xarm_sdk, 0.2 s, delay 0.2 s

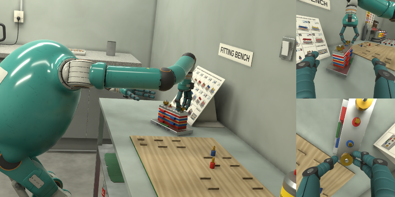R 635 -206 128, 0 0 -100, 93 37 0, 36, tips 0 -27 146, 12 26 147, -12 25 146. L 556 10 129, 42 -90 -9, -91 -42 0, 126, tips 0 75 145, 12 -74 147, -12 -74 147. Base. Camera -487 -1551 583, 55 80 -24, 84 -54 11
right.set_servo_cartesian([634.7, -206.0, 128.4, 179.8, 0.0, 111.7])
right.set_gripper_position(240)
right.move_thumb(0.0, -27.2, 145.8)
right.move_index(11.5, 25.7, 146.6)
right.move_middle(-11.5, 25.4, 146.5)
left.set_servo_cartesian([555.5, 9.6, 128.9, -178.8, -84.8, -66.3])
left.set_gripper_position(850)
left.move_thumb(0.0, 75.1, 145.5)
left.move_index(11.5, -74.1, 146.5)
left.move_middle(-11.5, -74.1, 146.5)
base.move(0.0, 0.0, 0.0)

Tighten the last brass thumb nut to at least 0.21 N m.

right.set_servo_cartesian([634.7, -206.2, 128.4, 179.8, 0.0, 123.6])
right.set_gripper_position(207)
right.move_thumb(0.0, -23.2, 145.8)
right.move_index(11.5, 22.7, 146.6)
right.move_middle(-11.5, 22.4, 146.4)
left.set_servo_cartesian([555.6, 9.7, 128.9, -178.5, -84.8, -66.6])
base.move(-0.1, -0.1, 0.0)
